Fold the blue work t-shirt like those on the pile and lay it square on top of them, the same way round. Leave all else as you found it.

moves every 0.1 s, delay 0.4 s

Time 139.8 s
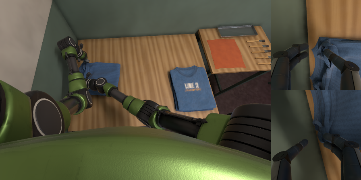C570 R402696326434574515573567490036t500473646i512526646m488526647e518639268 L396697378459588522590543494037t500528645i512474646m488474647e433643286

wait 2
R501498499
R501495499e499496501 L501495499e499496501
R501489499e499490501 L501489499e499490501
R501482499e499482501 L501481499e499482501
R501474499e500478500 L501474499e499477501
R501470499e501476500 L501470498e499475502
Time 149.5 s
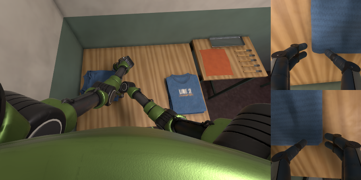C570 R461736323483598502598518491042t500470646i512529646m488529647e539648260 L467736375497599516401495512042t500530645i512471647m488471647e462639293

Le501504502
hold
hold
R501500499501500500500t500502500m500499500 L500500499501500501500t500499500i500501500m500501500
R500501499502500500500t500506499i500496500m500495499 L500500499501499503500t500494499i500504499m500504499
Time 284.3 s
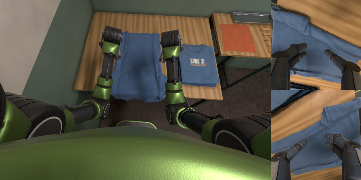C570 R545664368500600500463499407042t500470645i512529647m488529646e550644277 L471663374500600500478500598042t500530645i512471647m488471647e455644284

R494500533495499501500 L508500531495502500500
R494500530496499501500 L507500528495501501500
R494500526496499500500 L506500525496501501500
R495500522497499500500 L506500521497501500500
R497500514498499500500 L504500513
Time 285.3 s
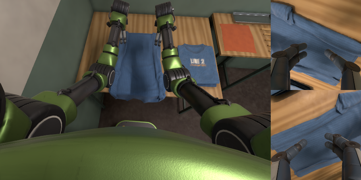C570 R540665396499598482467483407042t500470645i512529647m488529646e546624305 L478664401498598482482517597042t500530645i512471647m488471647e462625311

hold
B502500500
B508500500
B517501500
B526502500
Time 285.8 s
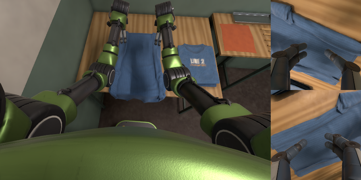C570 R540664396499598483467483407042t500470645i512529647m488529646e546624305 L478664401499599483482517597042t500530645i512471647m488471647e462625311

B534502500
B540502500
B544502500
B547502500
B547502500
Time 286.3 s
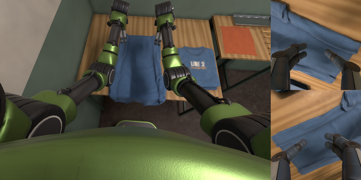C570 R540664397499598483467483407042t500470645i512529647m488529646e546624307 L478664402499599483482516597042t500530645i512471647m488471647e462625313

B546502500
B543502500
B538502500
B531501500
B524501500
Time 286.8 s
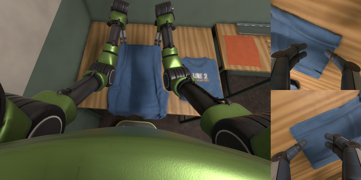C570 R540664396499598482467483407042t500470645i512529647m488529646e546624305 L478664401499599483482517597042t500530645i512471647m488471647e461625311

B516501500
hold
hold
hold
hold
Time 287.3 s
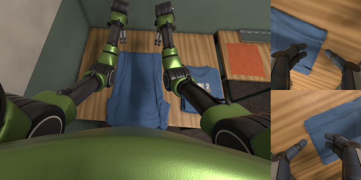C570 R540664395499598482467483407042t500470645i512529647m488529646e546625303 L478664400499598483482517597042t500530645i512471647m488471647e461625309

hold
hold
hold
hold
hold
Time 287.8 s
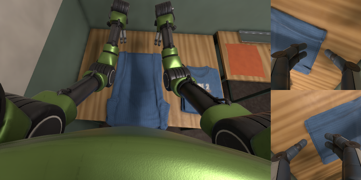C570 R540664396499598483467483407042t500470645i512529647m488529646e546624306 L478664401499599483482516597042t500530645i512471647m488471647e462625312

hold
hold
hold
hold
R500503499e500502502 L500503499e500502502
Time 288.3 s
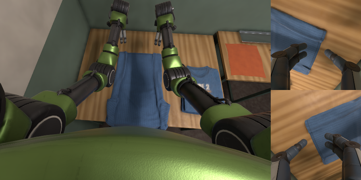C570 R540664396499598483467483407042t500470645i512529647m488529646e546624305 L478664401499599483482517597042t500530645i512471647m488471647e462625311

R500510498e500509502 L500510498e500509502
R500519498e500517502 L500519498e500517502
R500526499e500522501 L500526499e500522501
R500529499e500524501 L500529499e500524501
R500528499e500524501 L500528499e500524501
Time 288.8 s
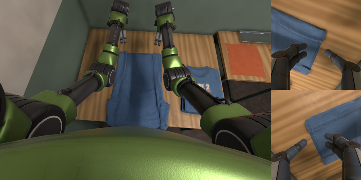C570 R540664396499598483467483407042t500470645i512529647m488529646e546624305 L478664401499599483482517597042t500530645i512471647m488471647e462625311

R500526499e500523502 L500525499e500523501
R500524499e500523502 L500523499e500523502
R500523499e500523502 L500523499e500523502
R500523499e500523502 L500523499e500523502
R500519499e500522503 L500520499e500522503
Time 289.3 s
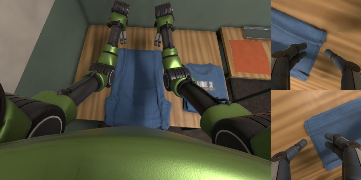C570 R540666396499598482467483407042t500470645i512529647m488529646e546625305 L478666401499598483482517597042t500530645i512471647m488471647e461626311

R500512499e500518503 L500513499e500518503
hold
hold
hold
R500500498
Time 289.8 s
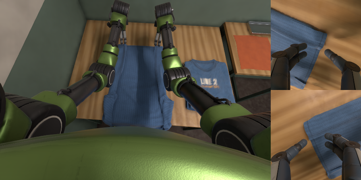C570 R540665396499598483467483407042t500470645i512529647m488529646e546624305 L478665401499599483482517597042t500530645i512471647m488471647e462625311

hold
hold
R500502500 L500502499
R501505500499499500500 L500505499499501500500
R501508500498499500500 L500508500498501500500
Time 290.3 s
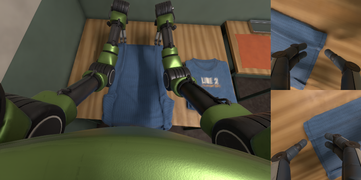C570 R540664396499598483467483407042t500470645i512529647m488529646e546624305 L478664401499599483482517597042t500530645i512471647m488471647e462625311

R501509500498499501500 L500509501498501500500
R501511501498499501500 L500510501498501500500
R502512501498499501500 L500511501498502500500
R502512500497498501500 L500512500497502500500
R502511500 L500512500497502500500
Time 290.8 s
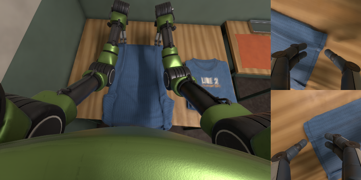C570 R540667396499598481468481407042t500470645i512529647m488529646e546624306 L478667401498598481483519597042t500530645i512471647m488471647e462624312

R501511501498498500500 L500511500
R501510501498499500500 L500510500498501500500
R501509500498499500500 L500509500498501500500
R502507500499499501500 L501507500498501499500
L501504499
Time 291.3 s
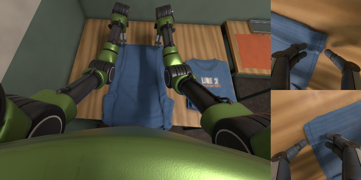C570 R541672397498597477470477407042t500470645i512529647m488529646e547622308 L478672402498597477485523596042t500530645i512471647m488471647e462623314

R501501499
R500500499500500500500
hold
hold
R499500496t500504501i500495500m500497501 L500500497t500496500i500505500m500505500
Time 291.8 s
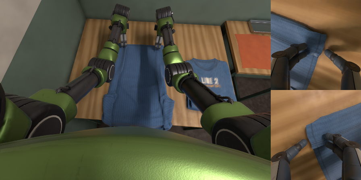C570 R541675397498597475472475407042t500470645i512529647m488529646e547621309 L479675402498597474487525596042t500530645i512471647m488471647e462621315

R498500493t500510501m500490501 L501501494t500495500i500506500
R497501491t500505500i500495500m500490500 L501501491t500495500i500506500m500505500
R498500491t500506500i500495500m500494500 L501500491t500495500i500506500m500505500
R499500494i500495500m500497500 Lt500495500i500505500m500505500
Rt500505498i500497499m500497499 L500500496t500499500i500502500m500501500
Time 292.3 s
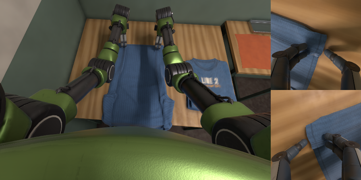C570 R541676397498597475472475407036t500474646i512526647m488526647e547621308 L479676401498597474487525596036t500527645i512474647m488474647e462622314

R500500498t500512495i500492497m500490497 Lt500490497i500509497m500508498
Rt500515494i500489496m500487496 Lt500482493i500515495m500515495
Rt500510497i500493498m500492498 Lt500482493i500515495m500515495
Rt500502500i500498500m500497500 Lt500491497i500508498m500508498
Rt500498502i500501501m500501501 Lt500500501i500501500m500502500
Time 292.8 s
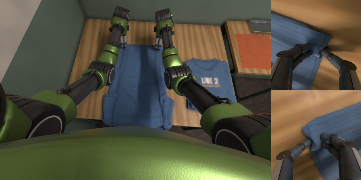C570 R540676395498597475472475407019t500483644i512519646m488517646e547623306 L479676399498597474487525596024t500521645i512481647m488480646e462624312

Rt500496503i500502502 Lt500503503i500499501m500499501
Rt500500501i500499501m500498500 Lt500500501i500502500m500502500
R499499497t500510496i500492498m500492497 L500499497t500491496i500508497m500509497
R498499495t500520489i500484493m500485493 L501498495t500483491i500514494m500515494
R498499494t500519490i500484493m500485493 L501498493i500513494
R499498494m500485494 L501498493
Lt500485492i500513494m500513494
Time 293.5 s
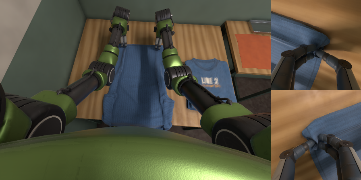C570 R540676394498597475472475407005t500490643i512514645m488510645e547623306 L479676399498597474487525596000t500508642i512492644m488491644e462624312

hold
hold
Rm500485493
hold
hold
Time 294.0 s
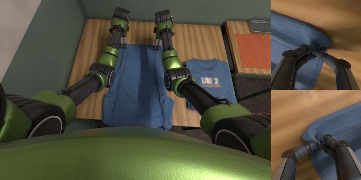C570 R540676393498597475472475407000t500495641i512507643m488507644e547625305 L479676397498597474487525596000t500505641i512494643m488493644e461626310

hold
R499497501501500500500 L500497501501500500500
R498495502502500500500 L501495502502500500500
R498492504503501500500 L502492504503500500500
R498491505504501500500 L503491505504499499500
R498490506504501500500 L504490506504499499500
R498490506504501500500 L503490506504499499500
R498490506504501500500 L503491505504499499500
R498492505 L502492504
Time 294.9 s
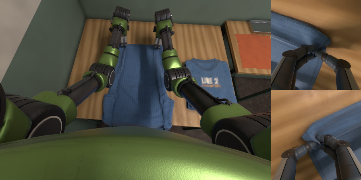C570 R539674394497597478471478407000t500495641i512507643m488507644e547625305 L480674399499597477486522597000t500505641i512494643m488493644e462626311

R498494502502500501500 L501495502502500500500
R499497500 L501497501501500500500
hold
L500499499
hold
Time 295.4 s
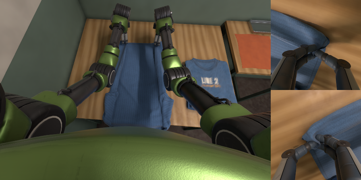C570 R538670397497598483470482406000t500495641i512507643m488507644e546624305 L481670401500598482485518597000t500505641i512494643m488493644e462625311

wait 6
R499498501501500500500 L502498501501500499500
R498497503 L504498503
R497497505502500501500 L505497505502500498500
R496497507502500502500 L506497506
R495498508502500502500 L507497507502500498500
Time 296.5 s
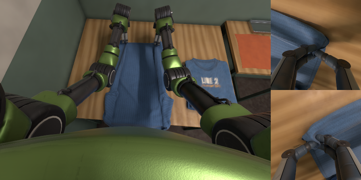C570 R538670397496599483470483406000t500495641i512507643m488507644e546624305 L481670402500599483485517597000t500505641i512494643m488493644e462625311

R494498508503500502500 L508497508502500497500
R493498509503500502500 L508498508503500497500
R492498510503500502500 L509498509503500497500
R492498511503500503500 L510499509503500497500
R492499511503500503500 L510499509503500497500
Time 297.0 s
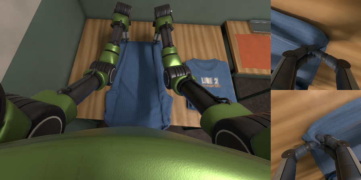C570 R536669401494599486470485406000t500495641i512507643m488507644e546623307 L484669405503599485486515598000t500505641i512494643m488493644e463623313

R493500511503500503500 L510499509503500497500
R492500511504500503500 L510500510503500497500
R492502511504500503500 L510501510502500496500
R491503510503500503500 L511502510502500496500
R491503511503500503500 L511502509503500496500
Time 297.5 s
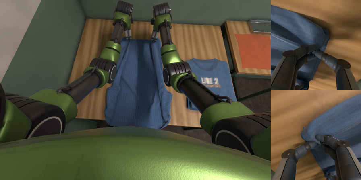C570 R532669406490599490471488405000t500495641i512507643m488507644e545620309 L489669410508599489487512598000t500505641i512494643m488493644e464621315

R490503511503500503500i500489495 L511504508503500497500
R491504509503500503500 L510504507503500497500
R492503508503500503500 L509504507502500497500
R494503507503500502500 L508503506502500497500
R495502506 L507503504
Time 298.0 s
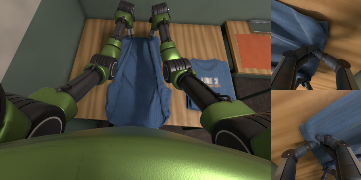C570 R528671412486599495472491405000t500495641i512507643m488507644e544616312 L494671414513599493487509599000t500505641i512494643m488493644e465618317

R496502503501500501500
L502500500
hold
hold
hold
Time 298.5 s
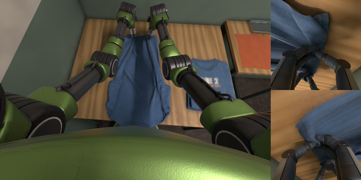C570 R525673416483598498472493404000t500495641i512507643m488507644e544613314 L497672417517598495488507599000t500505641i512494643m488493644e466615319

hold
hold
hold
R501498498
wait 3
R502496498 L496495499
R505492496501500500500 L492491498501500499500
R508489495501500501500 L489488498
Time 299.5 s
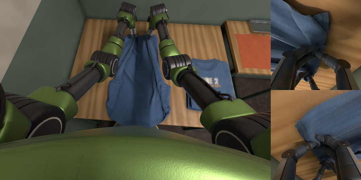C570 R525672416482598498472493404000t500495641i512507643m488507644e544614314 L498673418517598495488507599000t500505641i512494643m488493644e466615319

R511487495501500501500 L488487497501500499500
R513486495501500501500 L486486498501500499500
R515485496502500501500 L485486498501500498500
R516486495 L483486498
R517486495502500502500 L481488497501500498500
